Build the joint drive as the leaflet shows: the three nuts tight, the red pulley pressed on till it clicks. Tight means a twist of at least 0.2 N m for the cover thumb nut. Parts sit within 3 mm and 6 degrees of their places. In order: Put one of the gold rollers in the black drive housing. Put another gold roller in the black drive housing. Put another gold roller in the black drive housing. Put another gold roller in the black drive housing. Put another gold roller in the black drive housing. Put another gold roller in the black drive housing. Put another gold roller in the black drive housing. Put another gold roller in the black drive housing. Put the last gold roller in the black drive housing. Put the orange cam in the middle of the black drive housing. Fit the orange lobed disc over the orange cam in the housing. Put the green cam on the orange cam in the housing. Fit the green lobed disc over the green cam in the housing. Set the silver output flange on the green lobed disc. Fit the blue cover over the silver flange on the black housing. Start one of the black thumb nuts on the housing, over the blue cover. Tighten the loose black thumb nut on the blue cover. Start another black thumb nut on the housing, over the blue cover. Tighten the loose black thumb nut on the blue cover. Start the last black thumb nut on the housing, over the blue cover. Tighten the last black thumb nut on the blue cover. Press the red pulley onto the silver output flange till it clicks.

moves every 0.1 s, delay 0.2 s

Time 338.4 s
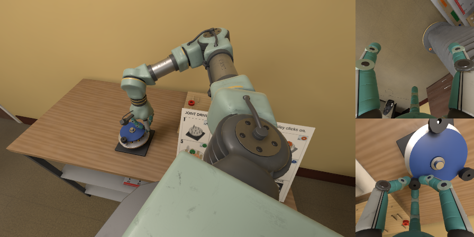C549 R467634355500600500475500597020t500482647i516509647m485509647e532553368 L397563208500600500552500585142t500582647i571459647m429459647e392533144 E442548

R500498499501562500500
R500498499500562501500
R501498499500562501500m512492493
R500498499500562501500
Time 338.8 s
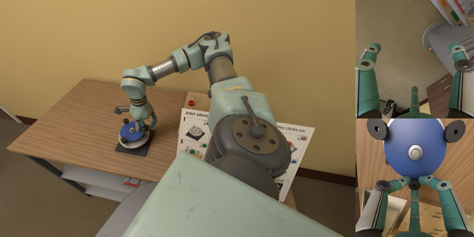C549 R466634355501600500551499586020t500482646i516509647m485509647e533555368 L397563208500600500552500585142t500582647i571459647m429459647e392534144 E442548

R500498499500562500500
R500498499500562500500e498504500
R500498499501562500500
R500498499501562500500
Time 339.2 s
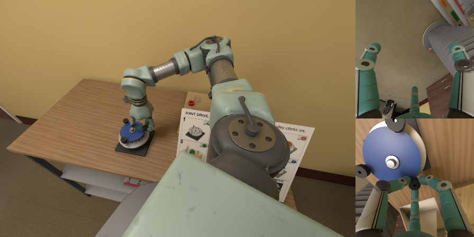C549 R466634355500600500597500523020t500482646i516509647m485509646e534558368 L397563208500600500552500586142t500582647i571459647m429459647e392534144 E442548

R500498499500562500500
R500498500500562500500t500509496m511491494
R500498500500562500500
R500498500500562500500
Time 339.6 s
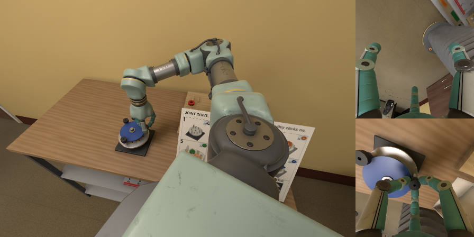C549 R466634355500600500585500447020t500482646i516509647m485509646e534560368 L397563208500600500552500585142t500582647i571459647m429459647e392533144 E442548

R500498500500562500500
R500498500501562500500
R500498500501562500500e500504500
R500498500501562500500
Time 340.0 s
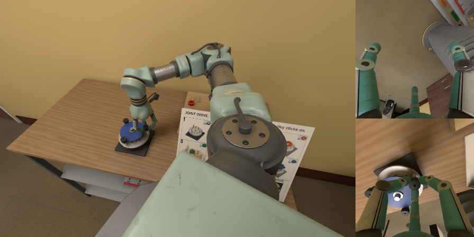C549 R466634355500600500522499402020t500482646i516509647m485509647e535564368 L397563208500600500552500585142t500582647i571459647m429459647e392533144 E442548

R501498500500562500500
R501498500500562500500
R501498500500562500500
R501498500501562500500
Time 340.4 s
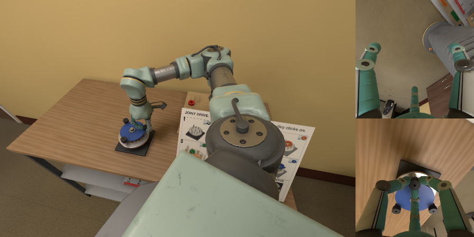C549 R466634355500600500446500416020t500482646i516509647m485509647e535566367 L397563208500600500552500585142t500582647i571459647m429459647e392533144 E442548

R501498500501559500500
R501498500500540500500m510490493
R501498500500519500500
hold
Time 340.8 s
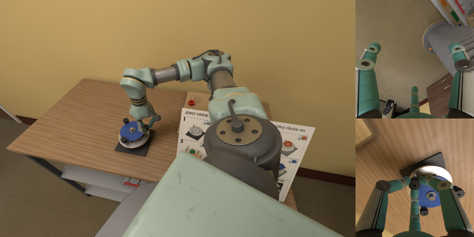C549 R466634355500600500403501477020t500482646i516509647m485509647e536569367 L397563208500600500552500585142t500582647i571459647m429459647e392533144 E442548

hold
hold
R501498499500497500500t500505498i493497497m505495497
R501498499500492500500t500499500i499500500m501500500
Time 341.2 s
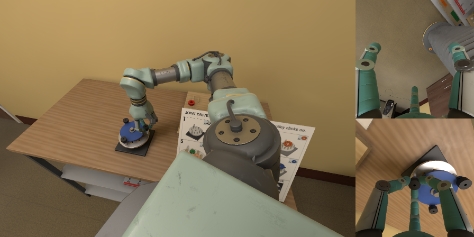C549 R466634355501600500401501486020t500482646i516509647m485508646e536569367 L397563208500600500552500585142t500582647i571459647m429459647e392533144 E442548

R501498500500481500500t500499500i501501500m499501500
R501498500500469500500t500498500i502501500m498501500
R501498500500455500500t500497500i503501500m497502500
R501499499500444500500t500495500i505502499m495503500e497489502
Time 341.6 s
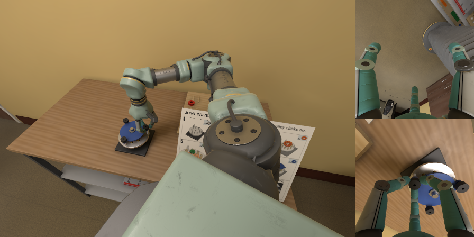C549 R466634355501600500406501466024t500480647i518511648m483509647e535568367 L397563208500600500552500585142t500582647i571459647m429459647e392533144 E442548

R501499499500438500500
R501499499500437500500
R501499499500436500500i501501500
R501499498500436500500
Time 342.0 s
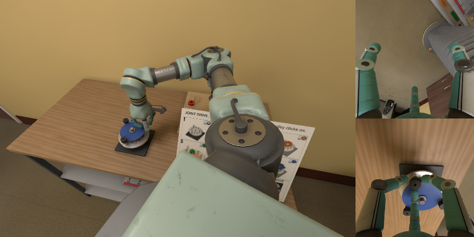C549 R466634355500600500454500411034t500475647i522512647m479512647e535565367 L397563208500600500552500585142t500582647i571459647m429459647e392533144 E442548

R501498499500436500500
R501498499500436500500
R501498499500436500500
R501499499500436500500
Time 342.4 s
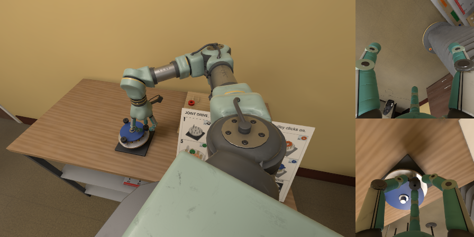C549 R466634355500600500534500406034t500475647i522513647m478512647e535562368 L397563208500600500552500585142t500582647i571459647m429459647e392533144 E442548

R501499499500437500500
R501499500500437500500e496490501
R501498499500436500500
R501498499500436500500
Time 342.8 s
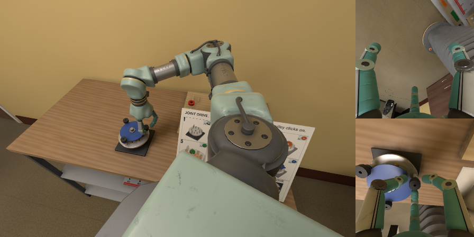C549 R467634355500600500592500460034t500475647i522513647m478512647e534560368 L397563208500600500552500585142t500582647i571459647m429459647e392533144 E442548

R501499499500436500500
R501499499500436500500
R501498500500436500500
R501498499500436500500
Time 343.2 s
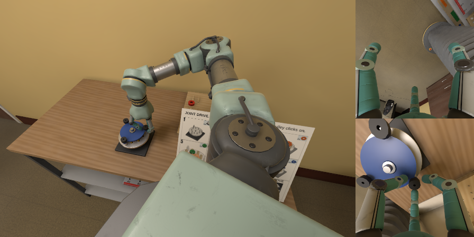C549 R467634355500600500592500540034t500475647i522513647m478512647e534557368 L397564208500600500552500585142t500582647i571459647m429459647e392534144 E442548

R501499499500436500500
R500499499500436500500
R500499499500436500500e493490500 Le499501501
R501498500500437500500
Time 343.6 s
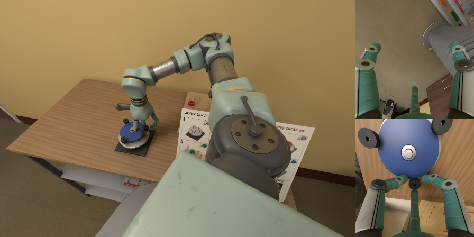C549 R467634355500600500533500594034t500475647i522513647m478512647e533555368 L397564208500600500552500585142t500582647i571459647m429459647e392534144 E442548

R501498500500437500500
R501499499500436500500
R501499499500436500500
R501499499500440499500
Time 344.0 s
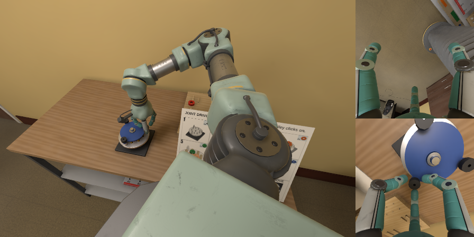C549 R467634355500600500454500589034t500475647i522513647m478512647e532551368 L397564208500600500552500585142t500582647i571459647m429459647e392534144 E442548

R501498499500459500500
R501498499500480500500
hold
R501499499
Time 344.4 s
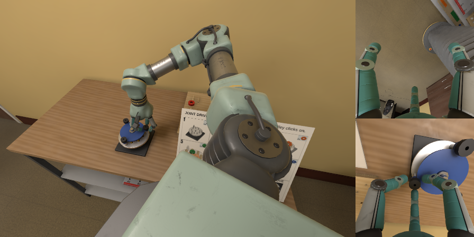C549 R467634355500600500413500550034t500475647i522513647m478512647e531550368 L397564208500600500552500585142t500582647i571459647m429459647e392534144 E442548

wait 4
R501500500
hold
hold
hold
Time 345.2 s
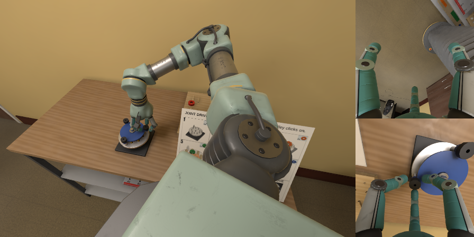C549 R467634355500600500413500550034t500475647i522513647m478512647e531550368 L397564208500600500552500585142t500582647i571459647m429459647e392534144 E442548

R500498499500501500500t500505500i496498500m504498500
R500498499500502500500t500506500i496497500m505498500
R500498499500503500500t500506500i495497500m505498500
R501499499500503500500t500506500i495497500m505497500
R501499499500504500500t500501500i495497500m505497500
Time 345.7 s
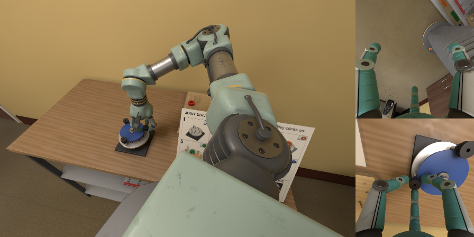C549 R466634355500600500414500551026t500479647i519511647m482511647e531550368 L397564208500600500552500585142t500582647i571459647m429459647e392534144 E442548

R501499499501508500500i499500500m505497500
R501499499501526500500t500507497i493496496m506496496
R501499499500546500500t500513495i487493493m511493493
R501499499500559500500t500513494i485492492m512491492
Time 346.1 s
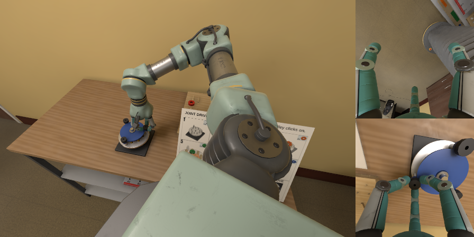C549 R466634355500600500419500558022t500480647i518510648m485509648e531550368 L397564208500600500552500585142t500582647i571459647m429459647e392534144 E442548

R501499500500563500500i486493493e500505500
R501498500500564501500t500512494i485492492m513490492
R501498500501564501500t500514494i483491491m515489491
R501498499501564500500t500515493i482491490m515488490
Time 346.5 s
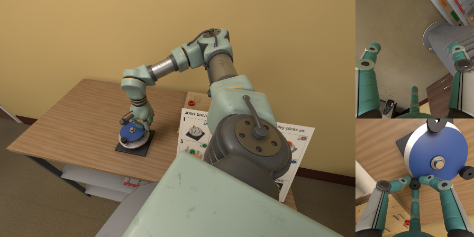C549 R467634355501600500478500598019t500482647i516509646m486510646e532553368 L397563208500600500552500585142t500582647i571459647m429459647e392534144 E442548

R500498500500564500500
R500498500500565500500
R501498500500565500500
R501498500501564500500
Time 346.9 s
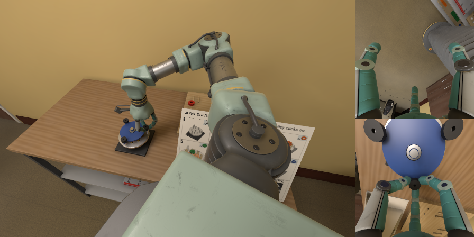C549 R467634355500600500557500582019t500482647i516509646m486509646e533556368 L397563208500600500552500585142t500582647i571459647m429459647e392534144 E442548

R501498500501564500500i484490491e499504500
R501498500501564500500
R501498500500564500500
R501498500500564500500
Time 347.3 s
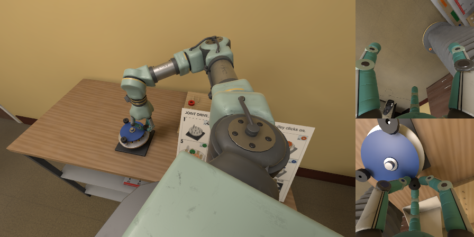C549 R467634355500600500599500514019t500482647i515509646m486509646e534558368 L397563208500600500552500585142t500582647i571459647m429459647e392534144 E442548

R501498500501564500500
R501498500501564500500
R501498500501564500500
R501498500500565500500
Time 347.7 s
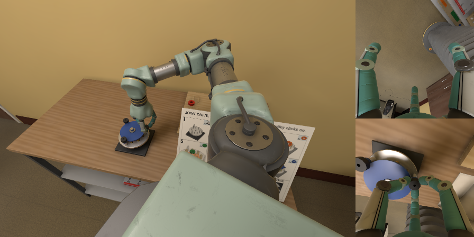C549 R467634355500600500578500438019t500483647i515509646m485509646e534561368 L397563208500600500552500585142t500582647i571459647m429459647e392534144 E442548

R501498500500565500500
R501498500500564500500e500504500
R501498500500564500500
R501498500500564500500
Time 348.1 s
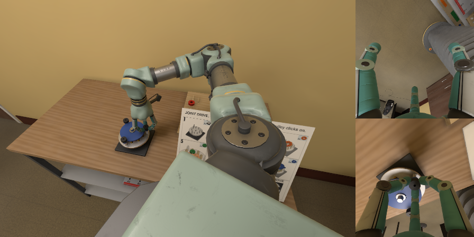C549 R467634355500600500507500400019t500483647i516509646m486510646e535564368 L397563208500600500552500585142t500582647i571459647m429459647e392534144 E442548

R501498500500564500500m515486490
R501498500501564500500
R501498499501563500500
R501498500500553500500
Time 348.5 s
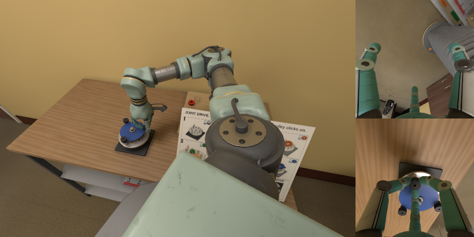C549 R467634355500600500432500427019t500483647i516509647m486510646e536566367 L397563208500600500552500585142t500582647i571459647m429459647e392533144 E442548

R501498499500541500500
R501498499500524500500t500512494i486492492m512488491
Rt500513494i484491491m513486491
Rt500512494i485492492m511487492
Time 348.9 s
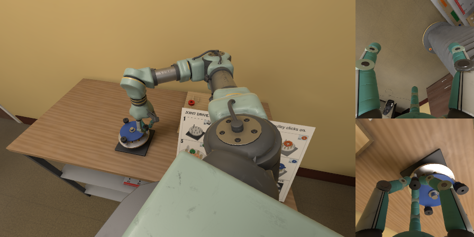C549 R467634355500600500402500482019t500483647i516509647m486510646e536569367 L397563208500600500552500585142t500582647i571459647m429459647e392533144 E442548

Rt500514494i483492491m513486491
Rt500514493m514486490
hold
Rm513485490
Rt500507497i491495496m507492496
Rt500500501i500499500m501500500
Rt500498500i501501500m499501500
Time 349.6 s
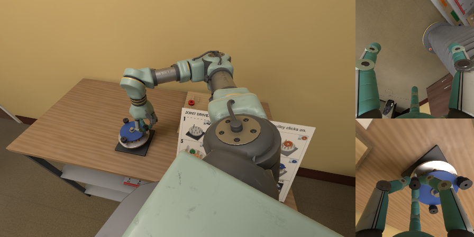C549 R466634355500600500401500486021t500482647i517509647m486510647e536569367 L397563208500600500552500585142t500582647i571459647m429459647e392533144 E442548

Rt500498500i502501500m498501500
Rt500497499i503502499m497501499
Rt500495499i505503499m494502499
Ri503502500
Rt500497500m496501500
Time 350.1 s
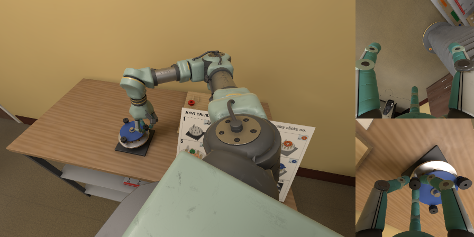C549 R467634355500600500401500486028t500478647i520511646m482512646e536569367 L397563208500600500552500586142t500582647i571459647m429459647e392533144 E442548

hold
hold
R501499500500498500500
R501499500500496500500
R501498499500488500500
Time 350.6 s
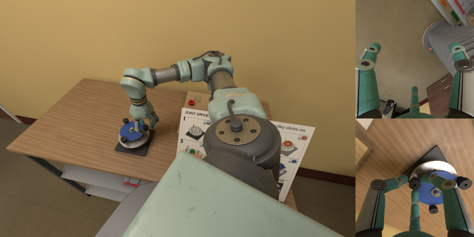C549 R467634355500600500401500485034t500475647i522512647m479513646e536569367 L397563208500600500552500585142t500582647i571459647m429459647e392533144 E442548

R501498499500476500500
R501498499500464500500
R501499499500454500500
R501499499500448500500e496492501
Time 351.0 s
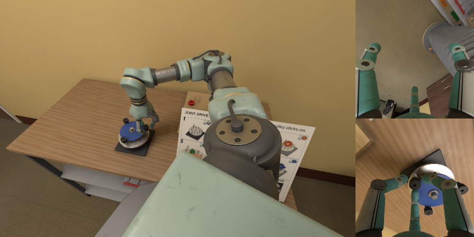C549 R467634355501600500408500460034t500475647i522512647m479513646e536568367 L397563208500600500552500585142t500582647i571459647m429459647e392533144 E442548

R500499499500445500500
R500498499500445500500
R500499499500445501500
R501498499500445500500
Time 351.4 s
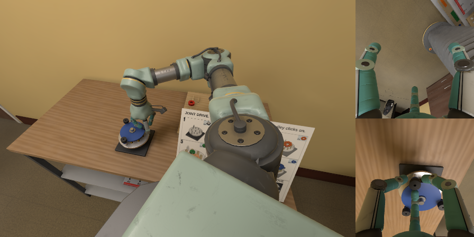C549 R466635355500600500454500411034t500475647i522512647m479513646e535566367 L397564208500600500552500586142t500582647i571459647m429459647e392534144 E442548

R501498499500445500500
R501498499500445500500
R501498499500445500500
R501499499500456500500e495493501
